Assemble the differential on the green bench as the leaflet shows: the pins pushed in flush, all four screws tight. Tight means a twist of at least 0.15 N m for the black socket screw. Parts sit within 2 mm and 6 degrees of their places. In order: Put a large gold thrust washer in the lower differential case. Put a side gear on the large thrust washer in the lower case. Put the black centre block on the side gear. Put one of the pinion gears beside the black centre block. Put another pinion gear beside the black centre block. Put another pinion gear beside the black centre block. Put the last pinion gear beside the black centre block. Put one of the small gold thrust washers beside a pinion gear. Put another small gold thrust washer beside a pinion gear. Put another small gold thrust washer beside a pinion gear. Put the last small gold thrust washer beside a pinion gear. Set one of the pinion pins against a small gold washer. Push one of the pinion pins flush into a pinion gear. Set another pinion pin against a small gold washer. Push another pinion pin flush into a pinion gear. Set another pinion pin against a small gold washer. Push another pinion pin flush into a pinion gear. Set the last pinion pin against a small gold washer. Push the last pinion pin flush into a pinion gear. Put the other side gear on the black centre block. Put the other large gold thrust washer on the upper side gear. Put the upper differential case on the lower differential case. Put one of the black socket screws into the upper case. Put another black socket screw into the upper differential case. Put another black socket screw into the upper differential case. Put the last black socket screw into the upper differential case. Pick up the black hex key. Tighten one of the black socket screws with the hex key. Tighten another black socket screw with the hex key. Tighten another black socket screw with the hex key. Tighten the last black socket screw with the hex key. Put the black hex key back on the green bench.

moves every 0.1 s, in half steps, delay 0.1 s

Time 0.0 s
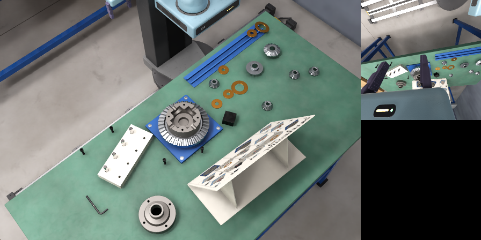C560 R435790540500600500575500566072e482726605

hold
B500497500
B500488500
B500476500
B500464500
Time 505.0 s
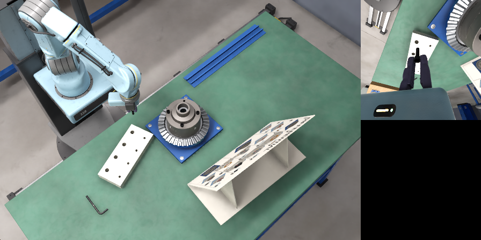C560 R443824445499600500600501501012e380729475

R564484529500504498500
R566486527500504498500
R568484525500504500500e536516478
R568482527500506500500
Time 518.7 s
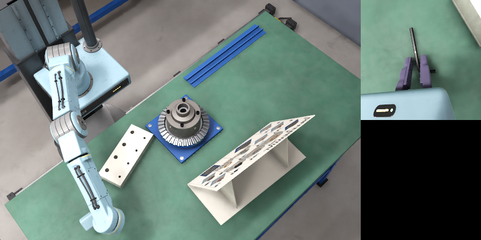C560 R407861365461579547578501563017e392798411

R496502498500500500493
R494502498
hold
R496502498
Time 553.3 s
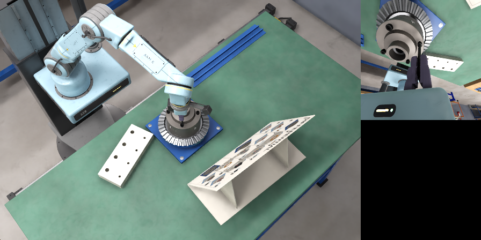C560 R485817431500600500494500400005e422745478

R500506500
R498504500
hold
hold
R500504500
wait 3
R500506498
hold
R500504498
hold
R500504500
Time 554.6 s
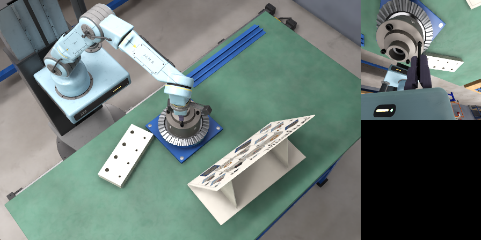C560 R485817431500600500494500400005e422745478

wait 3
R500506502
R500504502
hold
hold
R500504500
hold
hold
R500506500
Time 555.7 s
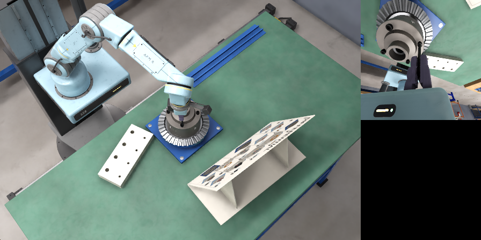C560 R485817431500600500494500400005e422745478

hold
R500504500
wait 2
R502500500500500502500
R502498500498500504500
R502496500496500506500
R502494502496500506500
R504496500498500506500
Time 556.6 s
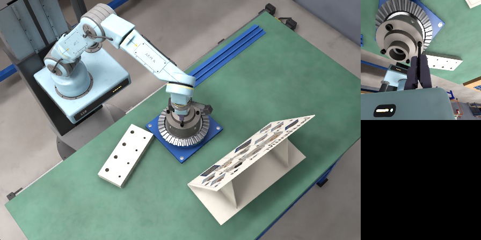C560 R485816431497600498494498400005e423745479

Re509504509
hold
hold
hold
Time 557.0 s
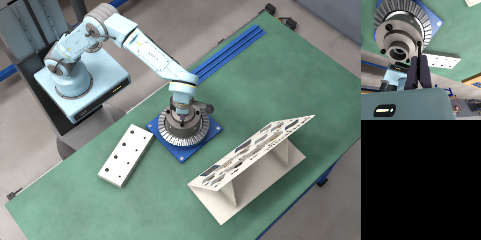C560 R486816431495600498494497400005e425746480

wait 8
R500500502
hold
hold
hold
hold
hold
hold
hold
R498500498
hold
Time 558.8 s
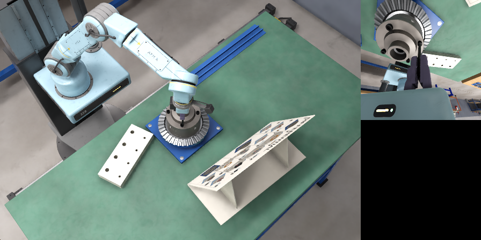C560 R486816431495600498494497400005e425746480

hold
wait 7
R500504498
R502506498
R502506500
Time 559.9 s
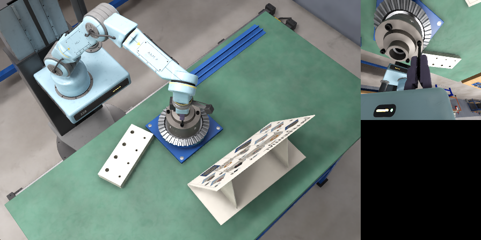C560 R485816431495600498494497400005e425746480

R500504500
R498506500
hold
hold
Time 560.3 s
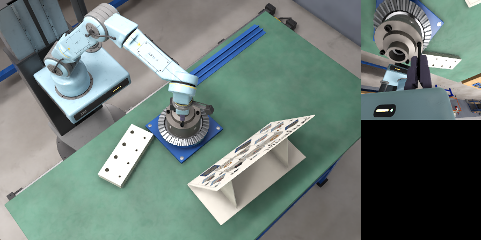C560 R486817431495600497494497400005e425746479

R500500500500500500500
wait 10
R500502500
R500504500
R500506500
R500506500500504500500
R500506500500510500500
R500504500500514500500
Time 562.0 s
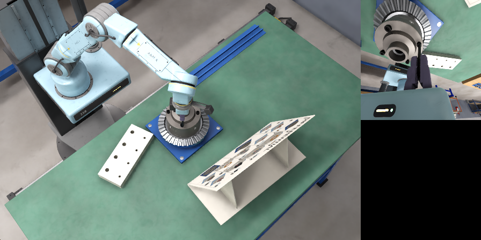C560 R486817431496600497493497400005e425746480

R500504500500516500500
R500504500500516500500
R500504500500516500500
R502504500500516502500
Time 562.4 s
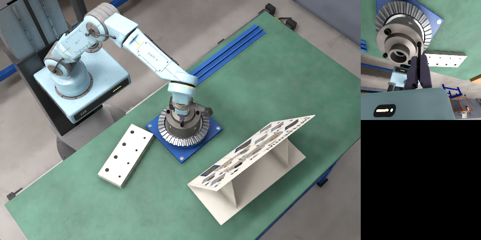C560 R485817431496600498480497402005e425746480

R500504500500516500500
R500506500500516500500
R500504500502516500500
R500504500502516500500
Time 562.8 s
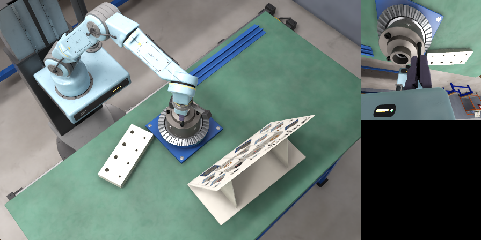C560 R486817431495600498468497405005e426747481

R500504500500516500500
R500506500500516500500
R500506500500516500500
R500504500500516500500
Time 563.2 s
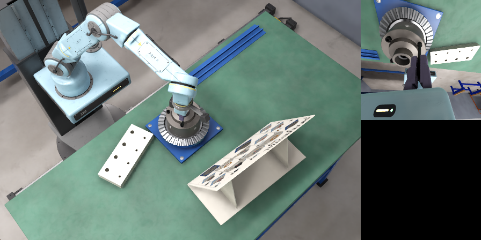C560 R485817431495600500457498410005e426747481

R502504500500516502500
R502506500500518502500
R500506500500518500500
R500504500500516500500
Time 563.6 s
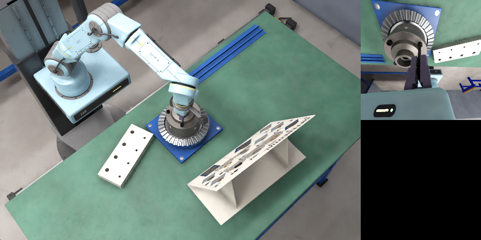C560 R486817431495600500447497415005e427747481

R500504502500516500500
R502504502500516500500
R502504502500516500500
R500504498502516500500
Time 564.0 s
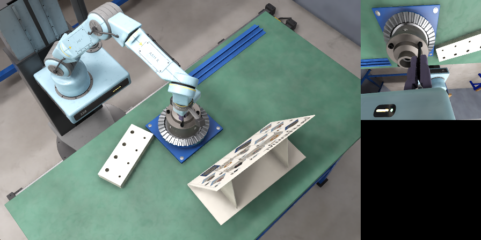C560 R486817431495600500436497423005e428747482

R500504498502516500500
R500504500500516500500
R500504500498516500500
R500504500500516500500
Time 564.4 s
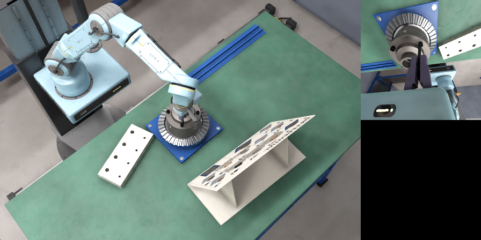C560 R486817431495600502428498430005e428748482

R500504500500516500500
R500504500500516500500
R500504500500516500500
R500504500500516500500
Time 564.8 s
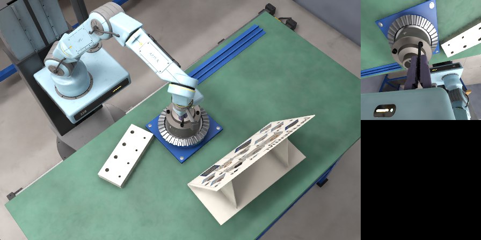C560 R485817431496600502420498441005e428748483

R502504500500516500500
R502504500500516500500
R500504500500516500500
R500504500500516500500
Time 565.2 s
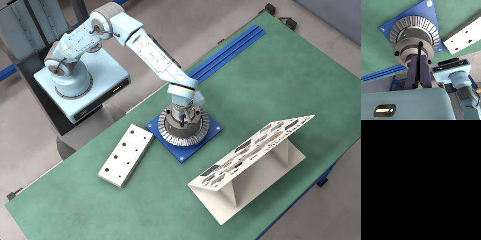C560 R486817431496600502414498450005e429748483

R502504500500516502500
R502504500500516502500
R500506500500516500500
R500504500500516500500
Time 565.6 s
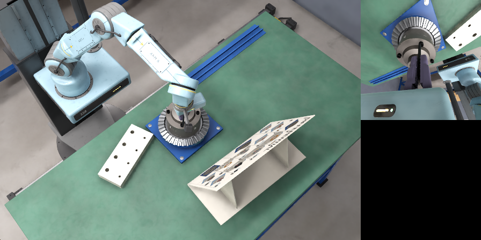C560 R486817431496600503408497462005e429748484

R500504500502516500500
R500506500502516500500
R500506500500516500500
R500504500500516500500
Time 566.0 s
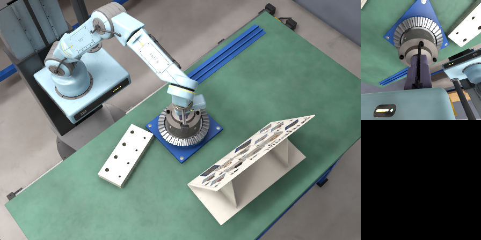C560 R486817431497600504404498472005e430749484

R500504500500516500500
R500506500500516500500
R502504500500516502500
R502504502500516502500
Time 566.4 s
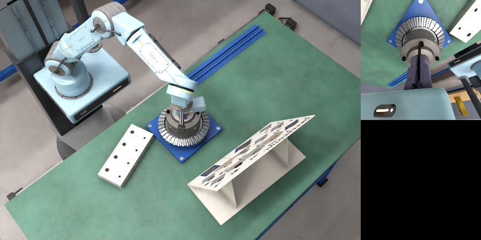C560 R486817431497600504401498485005e430749484

R500506500500516500500
R500504500500516500500
R500504500502516500500
R500504500500518500500
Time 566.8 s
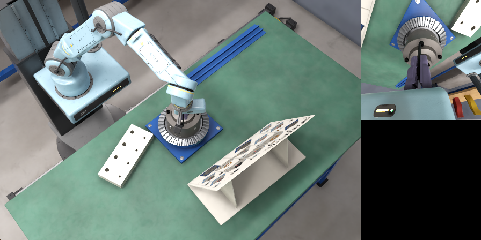C560 R486817431497600504400497497005e430749485

R500506500500518500500
R500504500500516500500
R500504500500516500500
R502504500500516502500
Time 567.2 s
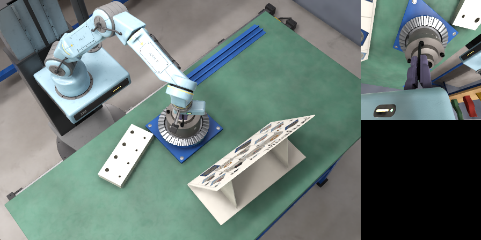C560 R486817431498600505401498510005e431749486

R502504502500516502500
R502504502500516500500
R502504500502516500500
R500504500502516500500
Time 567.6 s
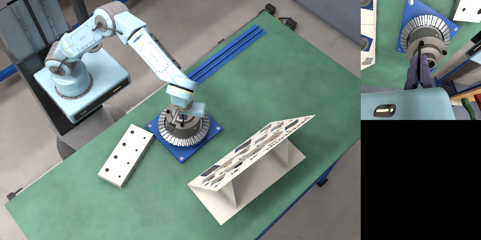C560 R486817431498600505402497522005e431749486

R500504500500516500500
R500504500500516500500
R500504500500516500500
R500504500500516500500
